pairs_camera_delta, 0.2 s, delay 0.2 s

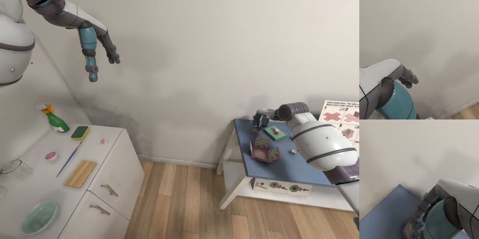R 498 42 841, 0 72 70, 2 -70 72, 28, tips 21 34 153, 30 82 155, 6 82 154. L -246 -175 434, 0 73 69, -9 68 -72, 119, tips 21 14 152, 30 -130 154, 6 -130 154. Base. Camera 667, 0 -73 -69

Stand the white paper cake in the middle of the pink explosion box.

R: position x=+0 y=+0 z=+0 grip=-13 thumb thumb_x=+0 thumb_y=+7 thumb_z=+0 index index_x=+0 index_y=-8 index_z=+0 middle middle_x=+0 middle_y=-7 middle_z=+0 | base forward=+0 left=+0 turn_left=+0.0
